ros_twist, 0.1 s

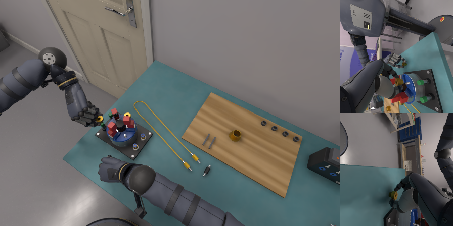R 427 -47 22, 53 21 -82, -36 93 0, 14, tips 15 26 124, 15 65 126, 7 45 62, -10 43 55, -22 42 51. L 541 39 127, 14 -55 -82, 97 25 0, 9, tips 15 -30 124, 16 -63 126, 7 -45 63, -10 -42 56, -22 -41 51. Camera 283 -260 703, 51 10 -86, 23 -97 2

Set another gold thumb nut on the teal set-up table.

right_twist: {linear: {x: 0.000, y: -0.001, z: 0.030}, angular: {x: 0.00, y: 0.00, z: 0.00}}
right_gripper: {position: 0.020}
right_thumb: {thumb_x: 0.000, thumb_y: 0.000, thumb_z: 0.000}
right_index: {index_x: 0.000, index_y: 0.047, index_z: -0.001}
right_middle: {middle_x: 0.000, middle_y: -0.011, middle_z: 0.050}
right_ring: {ring_x: 0.002, ring_y: -0.023, ring_z: 0.042}
right_little: {little_x: -0.004, little_y: -0.010, little_z: 0.040}
left_twist: {linear: {x: -0.116, y: 0.057, z: -0.081}, angular: {x: -0.01, y: -0.02, z: 1.34}}
left_gripper: {position: 0.000}
left_thumb: {thumb_x: 0.000, thumb_y: 0.000, thumb_z: 0.000}
left_index: {index_x: 0.000, index_y: 0.000, index_z: 0.000}
left_middle: {middle_x: 0.000, middle_y: 0.000, middle_z: 0.000}
left_ring: {ring_x: 0.002, ring_y: -0.011, ring_z: -0.013}
left_little: {little_x: 0.000, little_y: 0.000, little_z: 0.000}
